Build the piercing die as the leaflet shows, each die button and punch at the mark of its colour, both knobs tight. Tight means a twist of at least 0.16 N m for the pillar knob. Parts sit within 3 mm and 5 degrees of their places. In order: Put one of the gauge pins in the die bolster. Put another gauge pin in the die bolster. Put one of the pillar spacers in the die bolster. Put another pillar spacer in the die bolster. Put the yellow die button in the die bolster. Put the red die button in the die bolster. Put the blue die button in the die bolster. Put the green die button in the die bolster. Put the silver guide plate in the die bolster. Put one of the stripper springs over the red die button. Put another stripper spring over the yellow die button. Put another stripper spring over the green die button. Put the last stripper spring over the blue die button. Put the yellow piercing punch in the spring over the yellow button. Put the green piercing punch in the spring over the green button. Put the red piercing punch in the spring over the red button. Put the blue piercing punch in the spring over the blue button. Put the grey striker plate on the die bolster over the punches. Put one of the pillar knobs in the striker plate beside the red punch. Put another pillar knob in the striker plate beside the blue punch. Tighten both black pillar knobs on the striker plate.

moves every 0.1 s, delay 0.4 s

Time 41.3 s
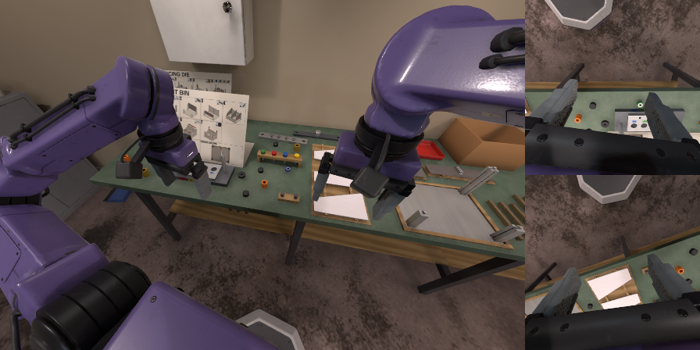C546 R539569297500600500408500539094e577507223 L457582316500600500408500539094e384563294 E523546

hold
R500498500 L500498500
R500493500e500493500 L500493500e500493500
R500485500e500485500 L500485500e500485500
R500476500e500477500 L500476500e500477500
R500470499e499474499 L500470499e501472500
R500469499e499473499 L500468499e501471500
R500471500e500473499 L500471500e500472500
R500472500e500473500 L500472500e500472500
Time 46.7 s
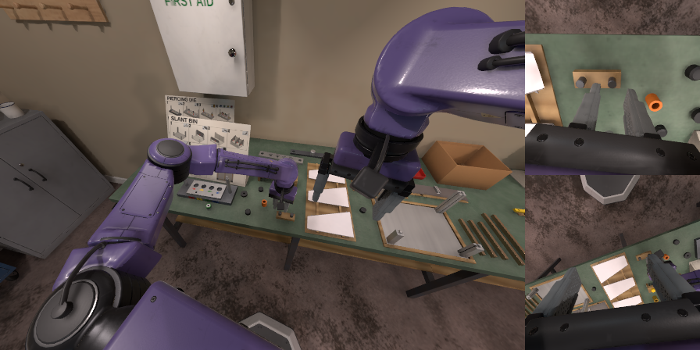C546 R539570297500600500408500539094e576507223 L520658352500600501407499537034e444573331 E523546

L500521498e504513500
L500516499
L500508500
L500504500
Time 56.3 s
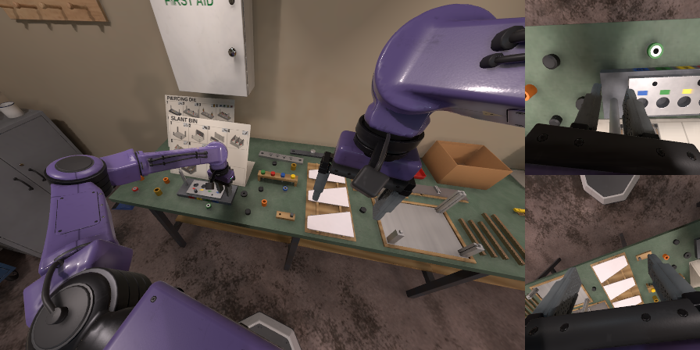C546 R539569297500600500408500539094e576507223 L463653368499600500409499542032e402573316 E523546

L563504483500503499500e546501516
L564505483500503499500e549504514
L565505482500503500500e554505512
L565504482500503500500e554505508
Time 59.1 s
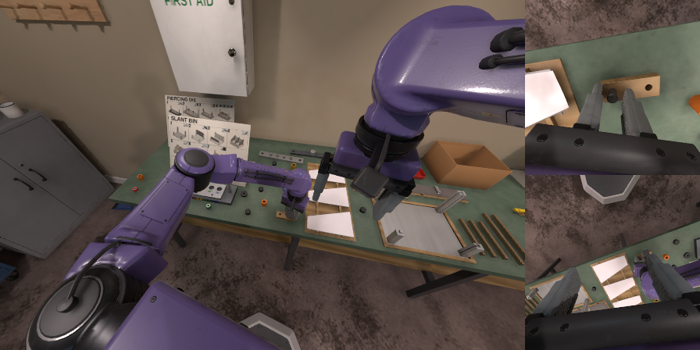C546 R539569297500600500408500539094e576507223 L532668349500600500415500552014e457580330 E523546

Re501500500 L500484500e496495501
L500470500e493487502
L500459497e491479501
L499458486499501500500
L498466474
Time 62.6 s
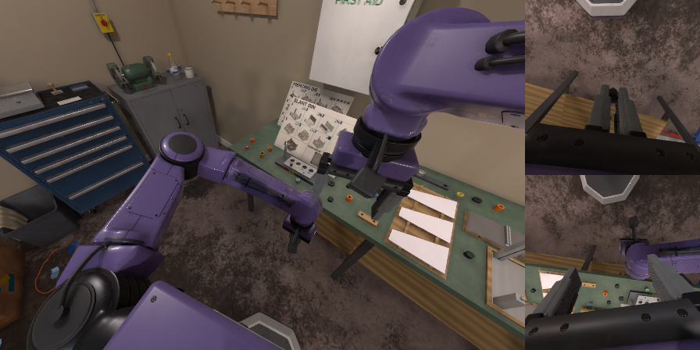C546 R538570297500600500408500539094e577507223 L530656316500600500418500557012e454569330 E523546

R503500501 B500500504
B510499499
B520499497
B529499498
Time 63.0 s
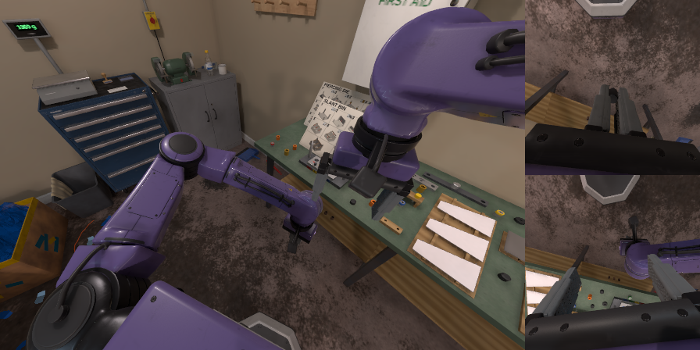C546 R538570297500600500408500539094e577507223 L530656317500600500418500557012e454569330 E523546

B537500500
L501501502 B546500498
B553500495
R501501501 B559499493
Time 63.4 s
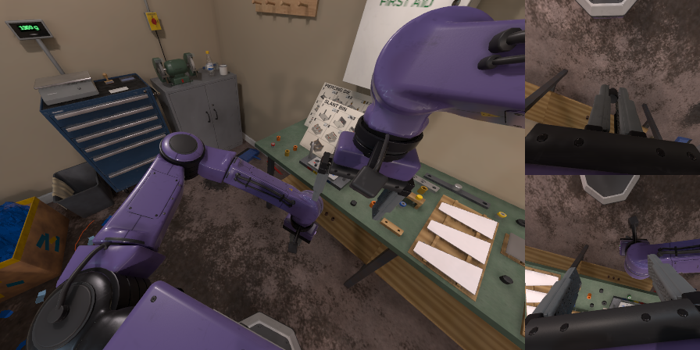C546 R539569298500600500408500539094e577507224 L530656317500600501418500557012e454569331 E523546

B564499492
B568499492
B571500492
R500500501 B572499492
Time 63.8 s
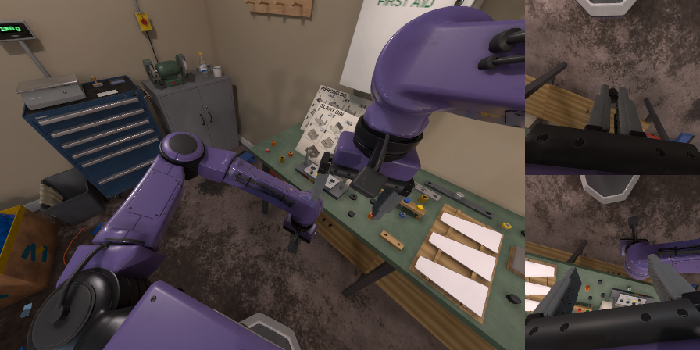C546 R539569297500600500408500539094e577507223 L530656317500600500418500557012e454569331 E523546

B572499490
B570499491
B567500493
B562500493
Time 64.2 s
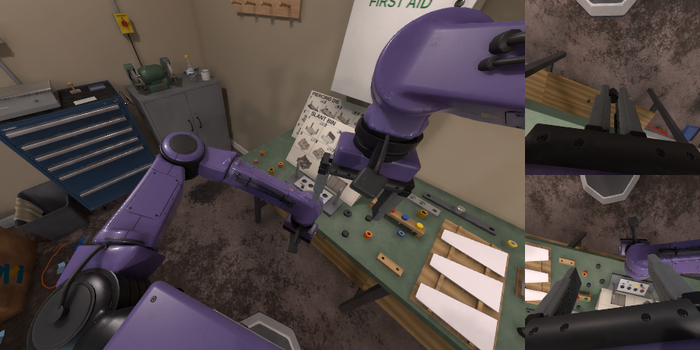C546 R538570297500600500408500539094e576507223 L530656316500600500418500557012e454569330 E523546

B557500492
B551500492
B544500494
B535500495
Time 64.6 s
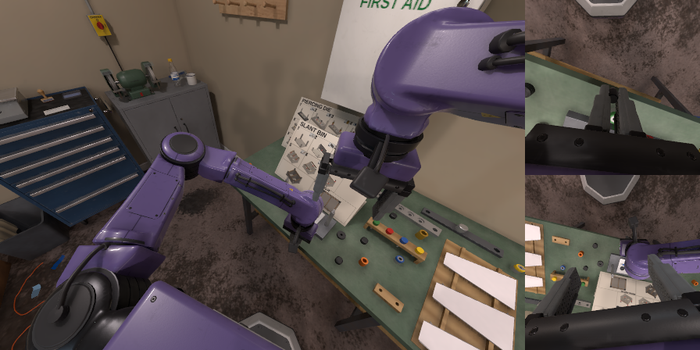C546 R538570297500600500408500539094e576507222 L530656316500600500418500557012e453569330 E523546

B526500496
B516500498
hold
hold
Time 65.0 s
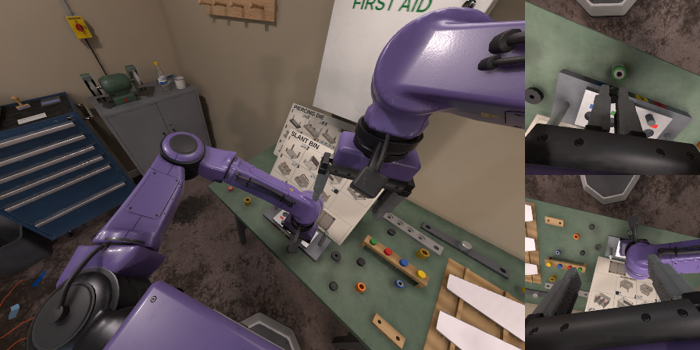C546 R538570297500600500408500539094e576507222 L530656316500600500418500557012e453568329 E523546

hold
hold
hold
hold
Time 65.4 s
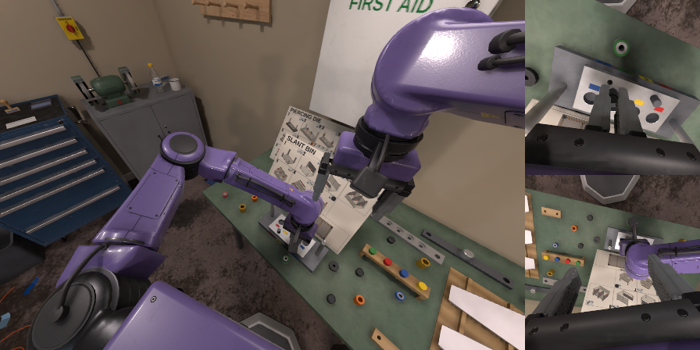C546 R538570297500600500408500539094e576507222 L530657316500600500418500557012e453568329 E523546

hold
hold
hold
hold
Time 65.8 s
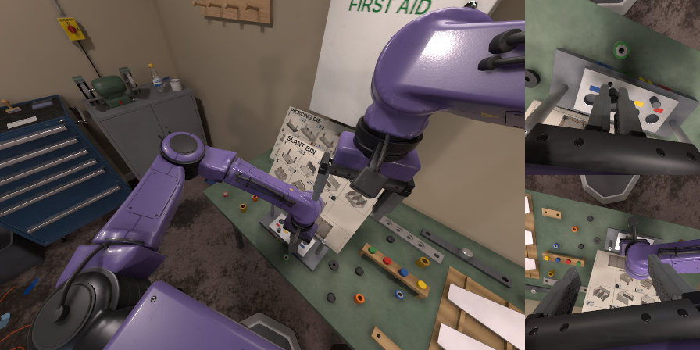C546 R538570297500600500408500539094e576507223 L530656316500600500418500557012e454569330 E523546

hold
L501502500
L501503499
L502505498
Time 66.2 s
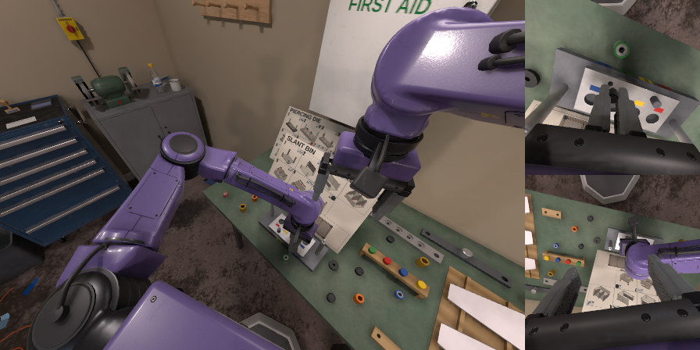C546 R539570297500600500408500539094e577507223 L530656316500600500418500557012e454569330 E523546

L502504498
L502503499
hold
hold
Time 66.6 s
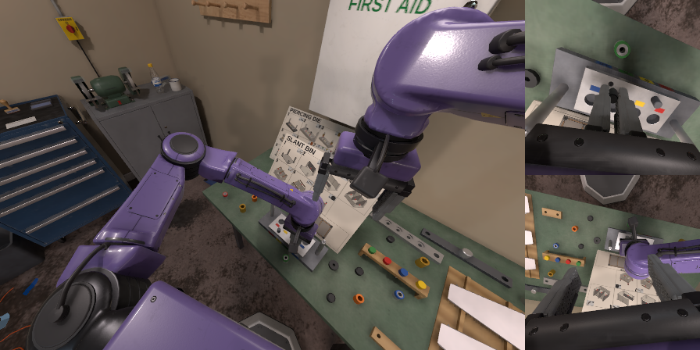C546 R539570297500600500408500539094e576507223 L530657316500600500418500557012e454569330 E523546

hold
L499502499
L499504500
L500507500
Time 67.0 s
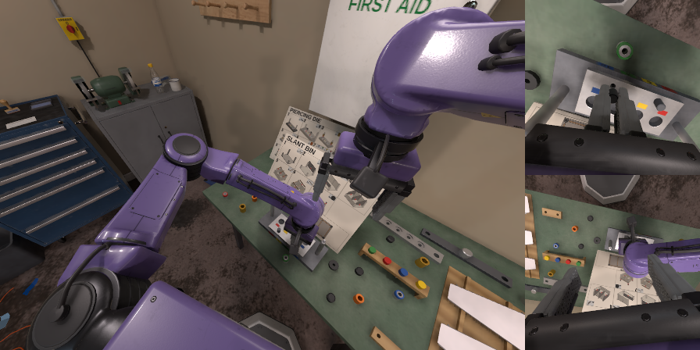C546 R538570297500600500408500539094e576507223 L531658316500600500418500557012e455569330 E523546

L500508500
L500508499
L500506499
L500504500
hold
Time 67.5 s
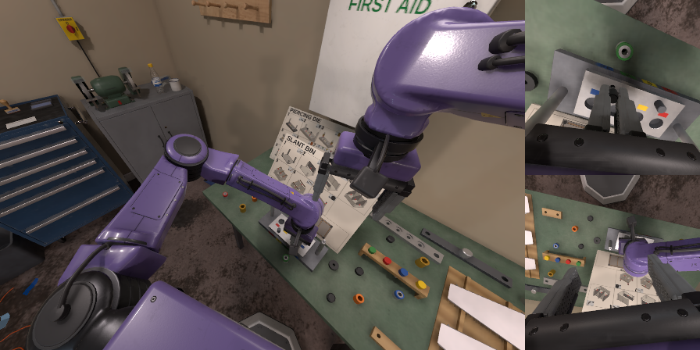C546 R539570297500600500408500539094e576507223 L531660316500600500418500557012e455570330 E523546

hold
hold
L500503500
L500505500
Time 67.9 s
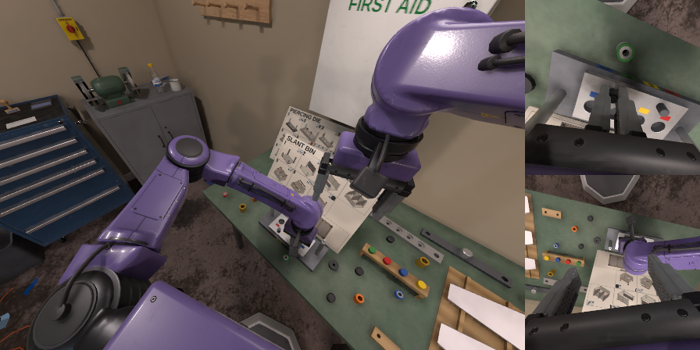C546 R539570297500600500408500539094e577507223 L531661316500600500418500557012e456571330 E523546

L500507500
L500508500
L500509500
L499509500
L499507500500500500500
hold
